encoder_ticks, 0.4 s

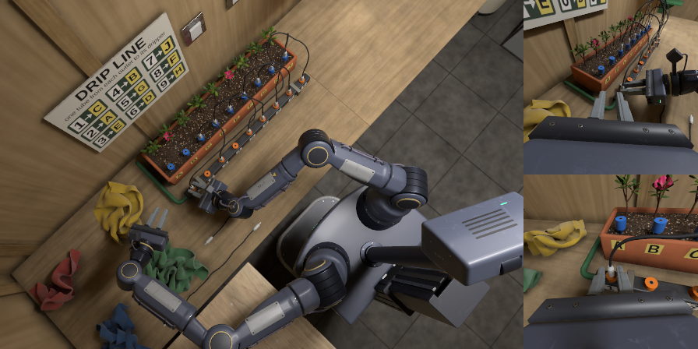R joints -30 82 31 69 -127 53 105, 588 272 63, 83 27 -50, 30 -95 -1, 21. L joints 67 58 75 62 -16 72 -80, 578 400 177, 44 -75 -50, -87 -50 0, 19. Torso joints 506. Base. Camera 266 260 1307, 14 -15 -98, -72 -69 0
1703,2976,2400,2830,604,2649,3238,21,2815,2711,2897,2749,1861,2868,1135,19,506,0,0,2048

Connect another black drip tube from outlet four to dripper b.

1702,2937,2405,2914,607,2687,3272,21,2813,2708,2894,2748,1859,2870,1139,24,506,0,0,2048
